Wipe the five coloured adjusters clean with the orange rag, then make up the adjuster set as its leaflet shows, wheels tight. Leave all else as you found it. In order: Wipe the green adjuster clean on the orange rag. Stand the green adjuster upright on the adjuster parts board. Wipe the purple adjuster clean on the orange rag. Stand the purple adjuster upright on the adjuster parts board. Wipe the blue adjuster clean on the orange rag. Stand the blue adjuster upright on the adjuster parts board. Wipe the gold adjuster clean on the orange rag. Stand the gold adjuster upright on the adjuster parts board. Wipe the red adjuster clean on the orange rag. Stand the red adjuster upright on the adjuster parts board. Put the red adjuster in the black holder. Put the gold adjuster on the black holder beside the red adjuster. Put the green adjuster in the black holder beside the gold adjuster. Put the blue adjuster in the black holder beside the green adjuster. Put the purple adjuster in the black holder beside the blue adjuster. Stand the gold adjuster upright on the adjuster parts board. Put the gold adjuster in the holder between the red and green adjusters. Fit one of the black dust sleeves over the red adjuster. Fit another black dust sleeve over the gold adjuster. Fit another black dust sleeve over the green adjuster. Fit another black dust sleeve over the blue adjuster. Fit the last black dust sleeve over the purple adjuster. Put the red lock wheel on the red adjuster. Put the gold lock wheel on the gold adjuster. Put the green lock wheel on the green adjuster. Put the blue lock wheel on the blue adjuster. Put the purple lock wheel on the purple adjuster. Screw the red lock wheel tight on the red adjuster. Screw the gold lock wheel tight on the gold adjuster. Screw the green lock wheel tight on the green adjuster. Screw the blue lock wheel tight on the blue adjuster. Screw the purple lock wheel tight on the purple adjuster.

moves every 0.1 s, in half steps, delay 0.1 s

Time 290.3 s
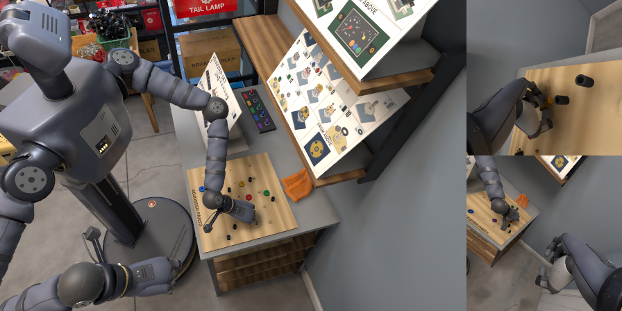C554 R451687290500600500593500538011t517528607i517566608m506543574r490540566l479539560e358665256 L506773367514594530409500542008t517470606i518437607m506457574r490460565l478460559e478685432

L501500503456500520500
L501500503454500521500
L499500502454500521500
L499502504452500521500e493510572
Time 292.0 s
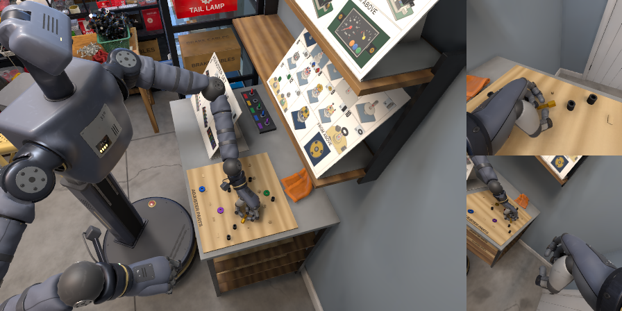C554 R451687290500600500593500538011t517528607i517566608m506543574r490540566l479539560e359665256 L505773365480588456409500542003t517467606i518440608m506457574r490460566l478460559e473691463

Lt500498500i500505500
Li500505500
Lt500498500i500505500
Lt500499500i500501500
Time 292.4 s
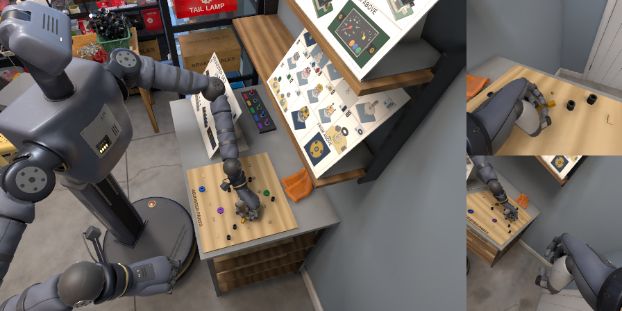C554 R451687290500600500593500538011t517528607i517566608m506543574r490540566l479539560e359665256 L505773365480588456409500542000t517464606i519445608m506457574r490460566l478460559e473691463

Lt500499499i500501499m500500499r500500499
Lt501498497i501503497m500500497r500500497l501500498
Lt501498498
Lt501496498i501504498m500500497r500500497l501500497
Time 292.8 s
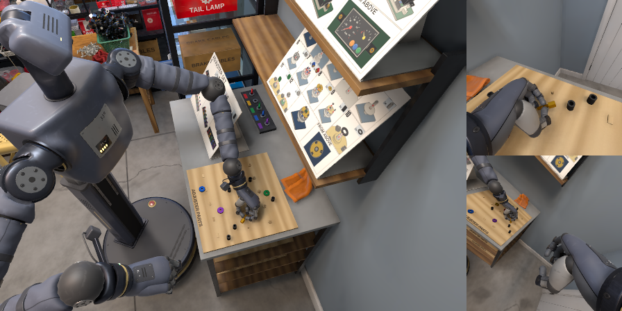C554 R451687290500600500593500538011t517528607i517566608m506543574r490540566l479539560e359665256 L505773365480588456409500542000t517464605i519446607m507457572r490460564l479460558e473691463

Lm500500497r500500497
Lt500497499m500500497l500500498
Lt500497499m500500497r500500497l500500498
L500498500m500500497l500500498
